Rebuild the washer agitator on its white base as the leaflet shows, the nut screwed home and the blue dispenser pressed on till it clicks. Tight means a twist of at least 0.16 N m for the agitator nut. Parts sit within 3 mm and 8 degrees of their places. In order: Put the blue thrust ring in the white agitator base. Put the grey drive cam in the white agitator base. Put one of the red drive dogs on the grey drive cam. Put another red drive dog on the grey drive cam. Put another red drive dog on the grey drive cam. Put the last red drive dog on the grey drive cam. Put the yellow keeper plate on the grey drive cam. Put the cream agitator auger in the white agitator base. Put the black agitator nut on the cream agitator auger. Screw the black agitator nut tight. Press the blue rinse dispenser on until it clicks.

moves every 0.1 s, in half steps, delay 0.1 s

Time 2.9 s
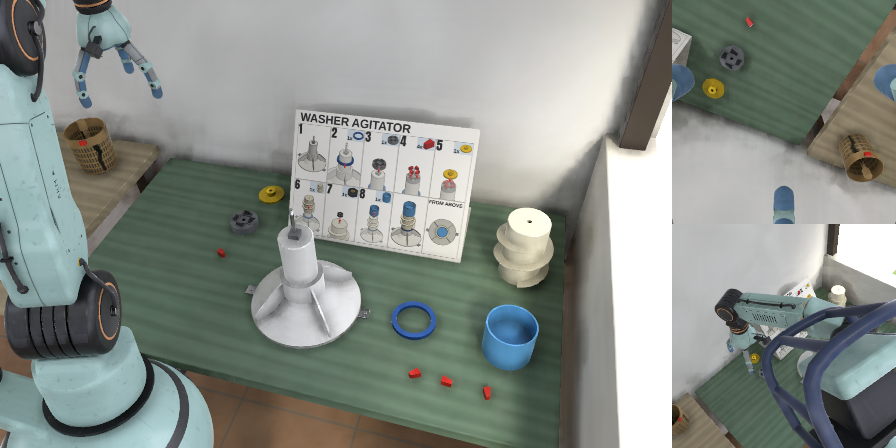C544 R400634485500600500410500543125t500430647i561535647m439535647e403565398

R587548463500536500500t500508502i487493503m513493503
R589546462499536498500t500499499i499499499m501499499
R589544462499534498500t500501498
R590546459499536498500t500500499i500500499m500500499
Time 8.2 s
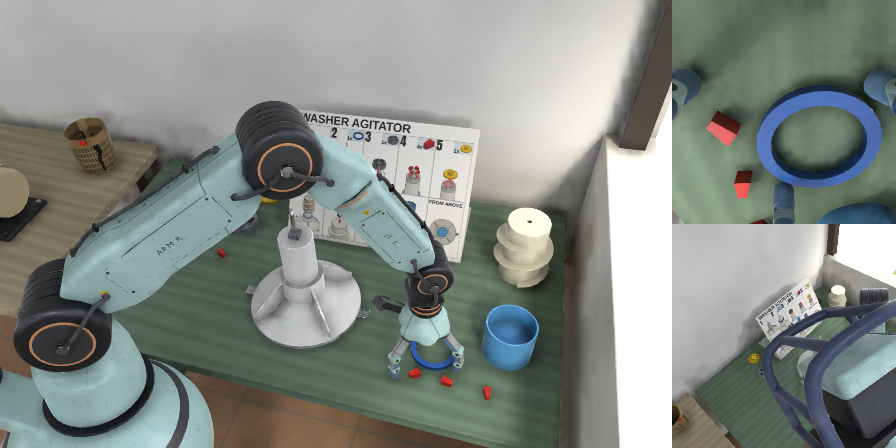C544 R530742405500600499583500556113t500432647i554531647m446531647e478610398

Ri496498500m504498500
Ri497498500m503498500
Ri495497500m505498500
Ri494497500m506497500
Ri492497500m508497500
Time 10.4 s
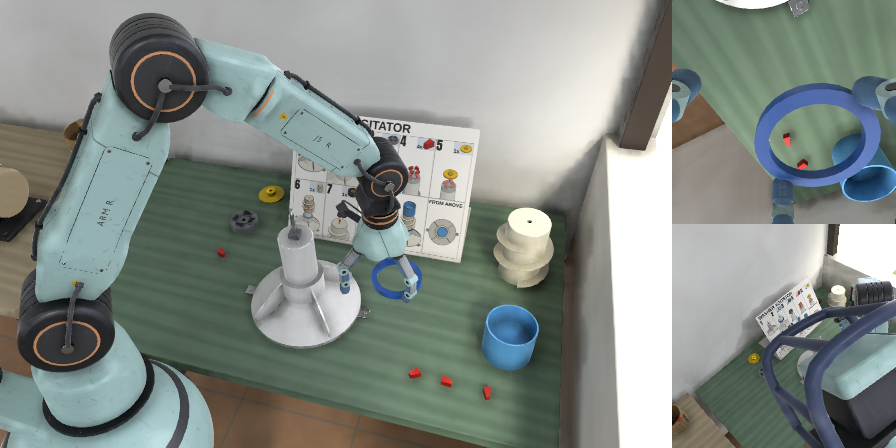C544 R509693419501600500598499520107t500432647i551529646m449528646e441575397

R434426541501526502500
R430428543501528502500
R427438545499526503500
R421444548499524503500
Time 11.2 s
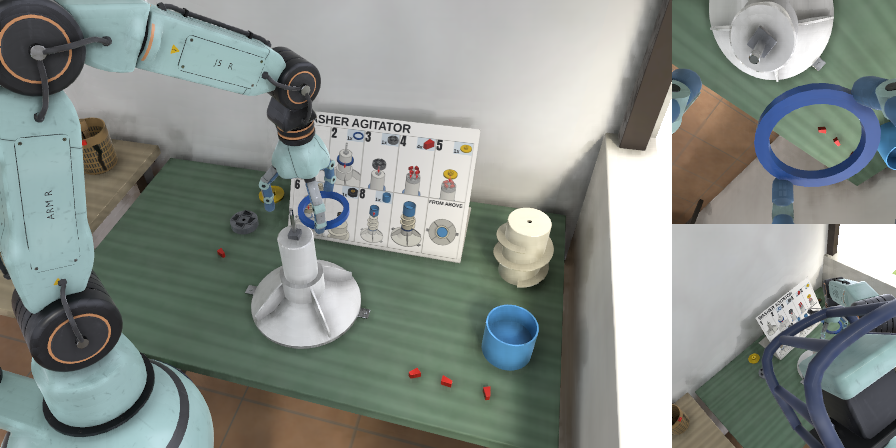C544 R476667439501600500598499483107t500432647i551529646m449528646e414564391

R444524542501522502500
R464554530501514502500
R482572517
R494572506
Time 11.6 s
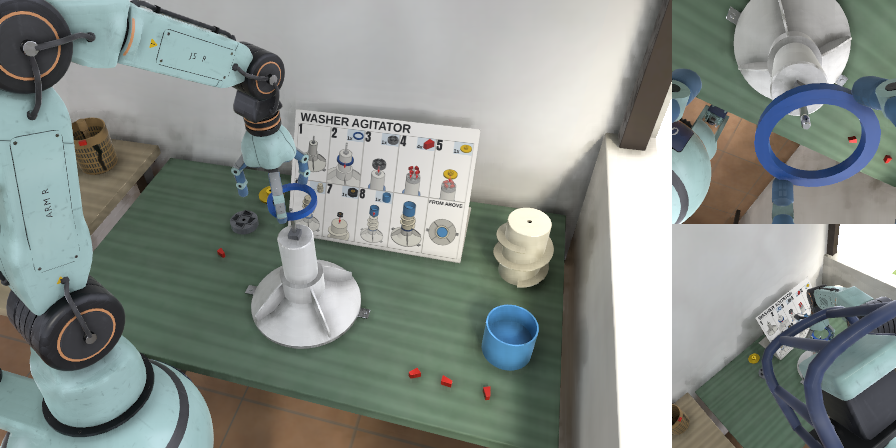C544 R465674447501600499595499468107t500432647i551529646m449528646e415565395

R498558501
R497540499
R497522499
hold
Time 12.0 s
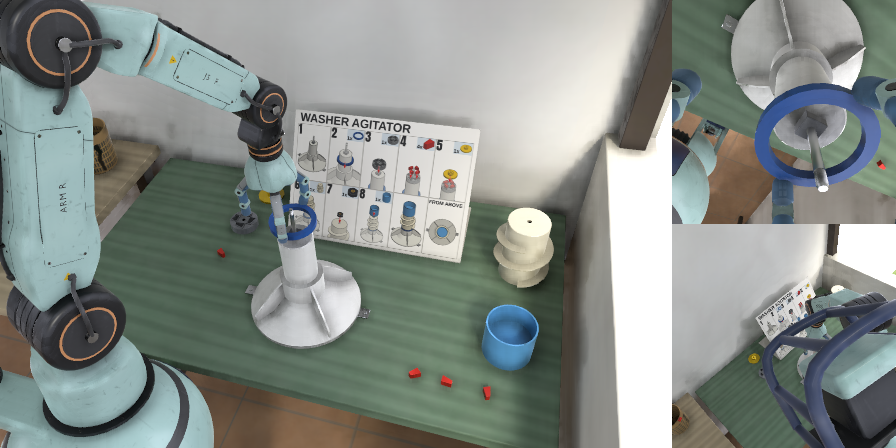C544 R464685447500600500595500469107t500432647i551529646m449528646e418567399

hold
hold
R502504496
R503508494
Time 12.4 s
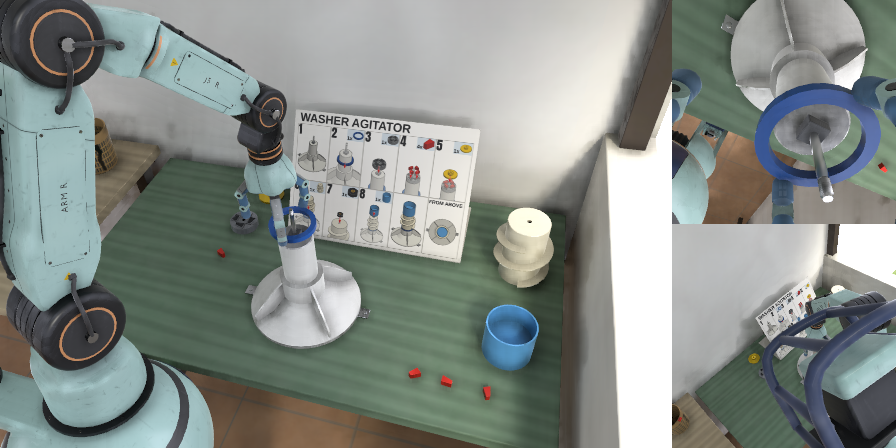C544 R464686447500600500595500469107t500432647i551529646m449528646e419567399

R503510494
R502512496499500498500
R499514498
R497514499
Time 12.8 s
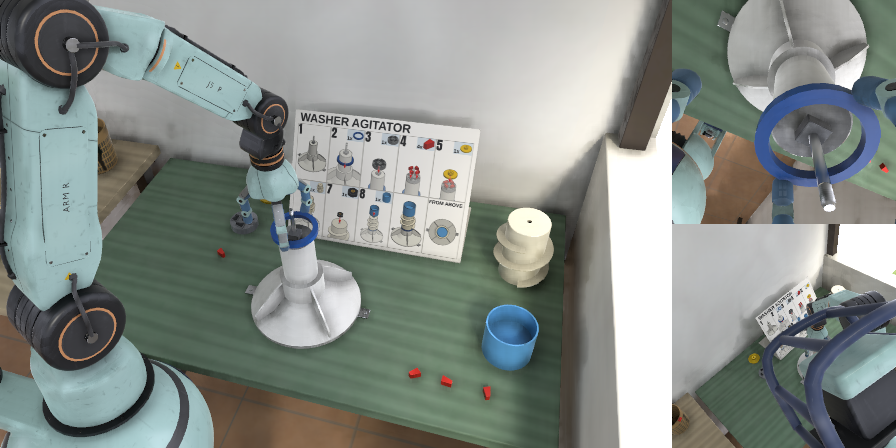C544 R465689446501600499595499469107t500432647i551529646m449528646e420567400

R500514500
R500514500
R500516500
R500514500
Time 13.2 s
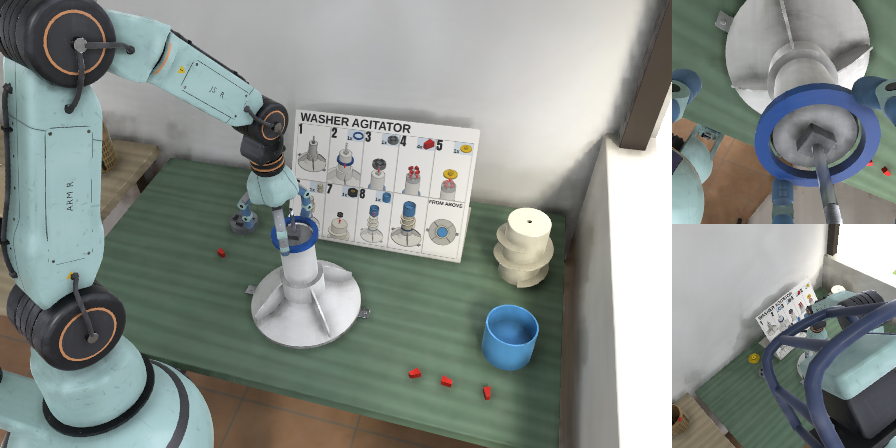C544 R465692446501600499595499469107t500432647i551529646m449528646e421568401

R500514500
R500514500
R500512500497500495500
R497510499496500489500
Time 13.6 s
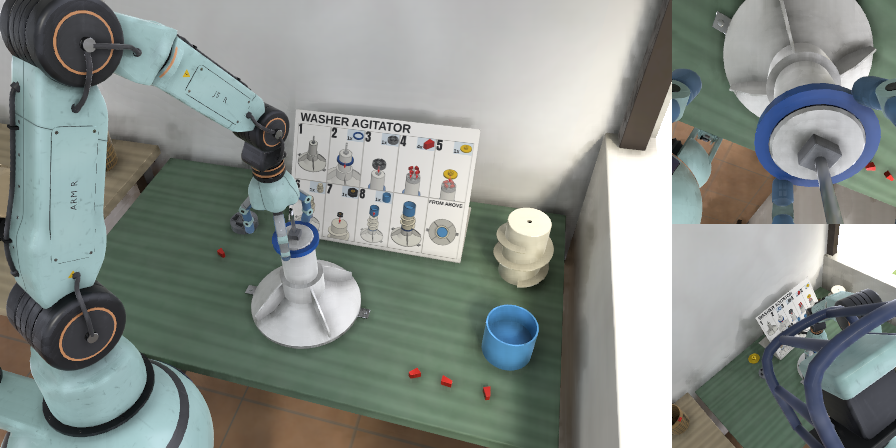C544 R465695446502600498595497469107t500432647i551529646m449528646e422569403

R496510500494500478500
R496512500490500471500
R494516501490500467500i499500500m501501500
R494522501490500467500m502502501
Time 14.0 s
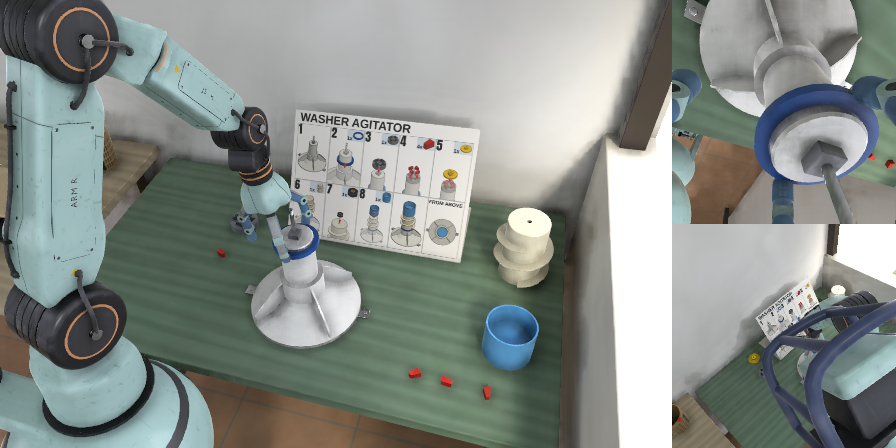C544 R464698445522597492592477469108t500432647i551530646m449528646e419569405

R497530502490500467500i497499501
R498536501491500468500i495498501m504501501
R498538501491500473500i493498501m506500500
R498540501494500478500i492498501m507498500
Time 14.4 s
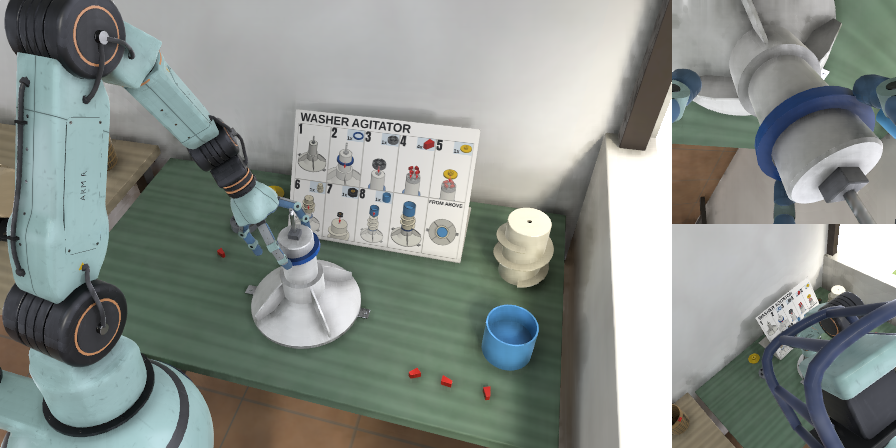C544 R464705445543589485584454472109t500432647i552529647m449531647e419574415

R498542501497500483500
R500544500498500489500
R500542500
R498538501499500498500i498500499m502497500
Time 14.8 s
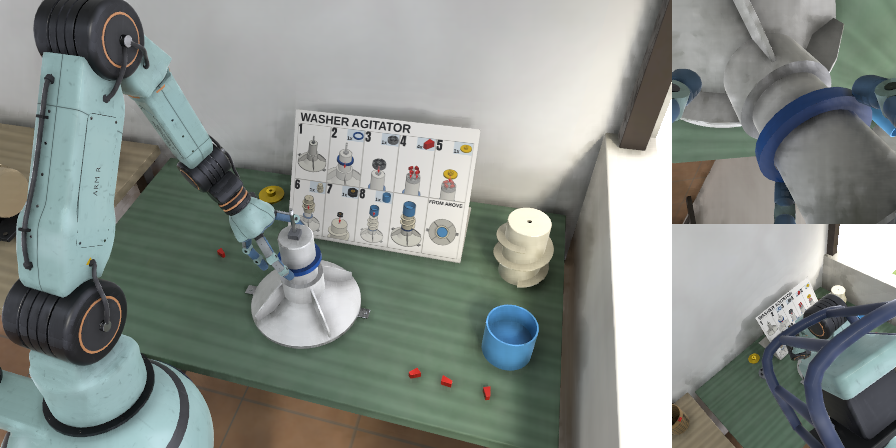C544 R465714446551584483580446473109t500432647i551529647m449530647e420581425

R498532501i497499498m503496499
R500528500i497500498m504494499
R499520498i495498499m506494499
R500512500i494498500m507496500
